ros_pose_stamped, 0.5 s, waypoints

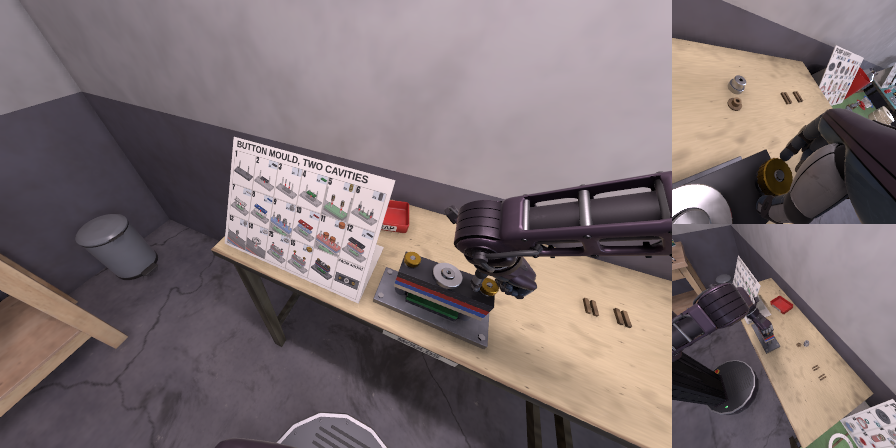R 460 -127 150, 1 0 -100, 49 -87 1, 24, tips 12 14 104, 12 65 105, 5 36 62, -8 34 55, -17 33 50. Base. Camera 124 33 561, 63 30 -72, 43 -90 0
pose: {position: {x: 0.4604, y: -0.1268, z: 0.1495}, orientation: {x: 0.967, y: 0.255, z: 0.002, w: 0.002}}
gripper: {position: 0.0244}
thumb: {thumb_x: 0.0121, thumb_y: 0.0138, thumb_z: 0.1045}
index: {index_x: 0.0122, index_y: 0.0652, index_z: 0.1054}
middle: {middle_x: 0.0053, middle_y: 0.0365, middle_z: 0.0622}
ring: {ring_x: -0.0081, ring_y: 0.0341, ring_z: 0.0552}
little: {little_x: -0.0175, little_y: 0.0326, little_z: 0.0500}
base: {forward: 0.0000, left: 0.0000, turn_left: 0.000}

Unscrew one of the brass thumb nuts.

pose: {position: {x: 0.4604, y: -0.1268, z: 0.1492}, orientation: {x: 0.966, y: 0.257, z: 0.001, w: 0.003}}
gripper: {position: 0.0164}
thumb: {thumb_x: 0.0121, thumb_y: 0.0188, thumb_z: 0.1045}
index: {index_x: 0.0122, index_y: 0.0592, index_z: 0.1054}
middle: {middle_x: 0.0053, middle_y: 0.0365, middle_z: 0.0623}
ring: {ring_x: -0.0081, ring_y: 0.0342, ring_z: 0.0545}
little: {little_x: -0.0173, little_y: 0.0326, little_z: 0.0501}
base: {forward: -0.0002, left: -0.0001, turn_left: 0.000}
